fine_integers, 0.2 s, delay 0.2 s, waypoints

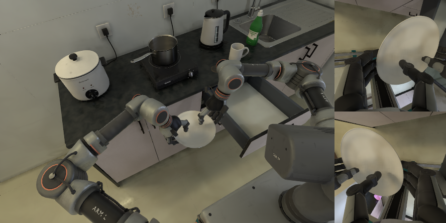R 455 -80 923, 0 37 -93, 0 -93 -37, 40, tips 0 -30 145, 23 29 147, 0 28 147, -23 28 147. L 455 60 922, 0 -38 -93, 0 -93 38, 41, tips 0 30 145, 23 -28 146, 0 -29 147, -23 -28 147. Base. Camera 95 230 1605, 58 -20 -79, -44 -89 -9
45508,-7980,92279,-27586,22,0,4050,0,-2977,14462,2303,2851,14656,0,2843,14684,-2303,2828,14668,45496,6049,92216,27543,29,-11,4059,0,2962,14482,2303,-2820,14649,0,-2867,14675,-2303,-2848,14656,0,0,0

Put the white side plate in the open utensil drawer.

45577,-8027,92346,-27591,-2,-58,3647,0,-3068,14482,2303,2819,14651,0,2496,14578,-2303,2815,14652,45478,6008,92272,27552,8,70,3763,0,3006,14491,2303,-2832,14625,0,-2530,14490,-2303,-2812,14649,1,-1794,0
